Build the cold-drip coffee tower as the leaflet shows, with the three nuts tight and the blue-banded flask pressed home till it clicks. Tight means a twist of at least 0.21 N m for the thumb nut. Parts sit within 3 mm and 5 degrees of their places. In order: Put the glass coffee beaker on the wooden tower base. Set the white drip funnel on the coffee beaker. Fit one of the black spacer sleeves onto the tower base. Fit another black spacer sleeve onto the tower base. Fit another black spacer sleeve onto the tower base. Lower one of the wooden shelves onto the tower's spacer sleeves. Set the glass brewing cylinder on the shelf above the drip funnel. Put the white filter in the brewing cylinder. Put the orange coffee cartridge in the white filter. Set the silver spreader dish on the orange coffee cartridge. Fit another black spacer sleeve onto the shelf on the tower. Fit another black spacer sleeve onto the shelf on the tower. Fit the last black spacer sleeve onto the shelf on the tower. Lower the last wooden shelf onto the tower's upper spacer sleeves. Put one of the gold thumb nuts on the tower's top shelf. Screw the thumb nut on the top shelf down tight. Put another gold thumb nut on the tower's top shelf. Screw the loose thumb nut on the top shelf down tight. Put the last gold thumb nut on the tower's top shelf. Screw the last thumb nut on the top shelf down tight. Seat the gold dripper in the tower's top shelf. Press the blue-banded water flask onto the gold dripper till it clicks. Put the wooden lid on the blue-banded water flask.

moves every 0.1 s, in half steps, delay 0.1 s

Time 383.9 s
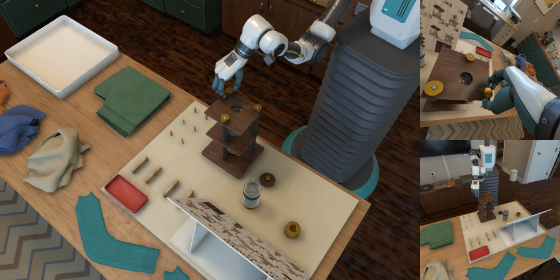C556 R508727454500600500416500445031t515523624i524569625m506569625r490540563l479540556e579726502

R497502497500390498500r500500502l500500502
R496502499500388498500l501499503
R496502501498388498500t500504500i499496500m500496500
R496502499499390496500
R496502499500416498500
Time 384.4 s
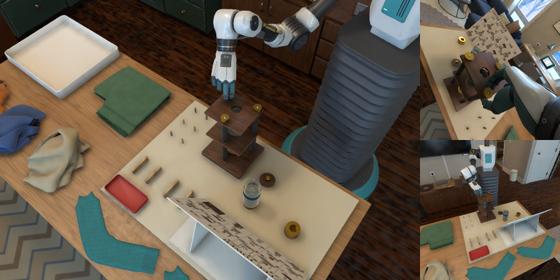C556 R508728454499600500502500400030t515524624i524569625m506569625r490540566l479539559e563718513

R497500497500456498500t500503500i500496500m500496500
R496502499500510498500t500498500
R494502501500562500500t500505499i500499500m500499500
R494502501500596500500t501518495i499494498m499495497r500501498l500500498
R496502499498608500500t503528491i498488496m499489495r500500497
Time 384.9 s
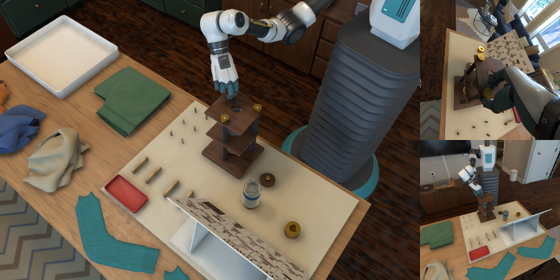C556 R508727454500600501520501402023t515526624i524564625m506564625r490540566l479539560e560713512

R496502499498610500500t504528490i498486495m499487494l501500497
R495502497500610500500t504528490i498485495m500486495r500500497
R495502497502610500500i498484494m500486494r500500497l501501497
R496502499502610500500t504528489i498485495m500487495
R496502499502610500500i497486495r500500497l500500498
